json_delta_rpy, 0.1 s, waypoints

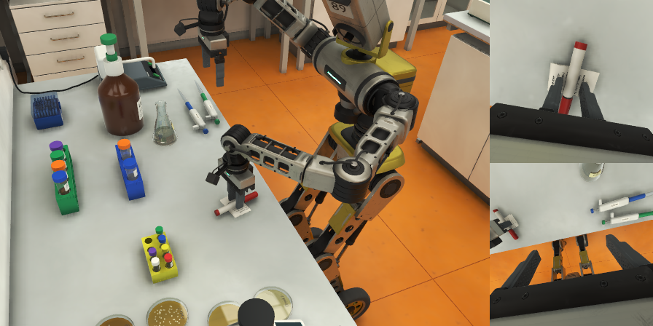R 458 -100 275, 0 0 -100, 0 -100 0, 110. L 489 170 24, 0 0 -100, 21 -98 0, 29. Camera 796 966 871, -29 -71 -64, -93 37 2

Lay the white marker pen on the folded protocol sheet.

{"right": {"position": {"x": -0.1, "y": 0.0, "z": 0.0}}, "left": {"position": {"x": -0.5, "y": 0.3, "z": 14.0}, "rotation": {"roll": -0.1, "pitch": 0.0, "yaw": 0.0}}}
